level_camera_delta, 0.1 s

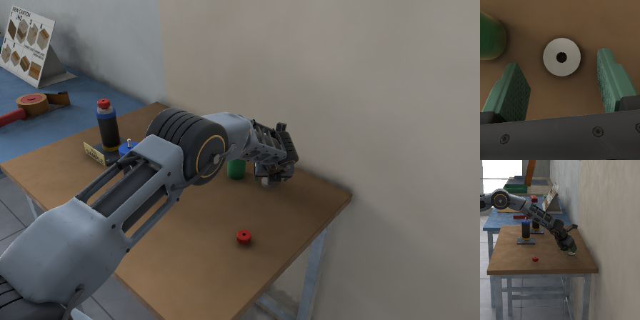R 102 610 826, -1 79 61, 100 0 1, 68. Base. Camera 662, 2 57 82, 100 -3 0

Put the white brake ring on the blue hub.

R500499501500500500500
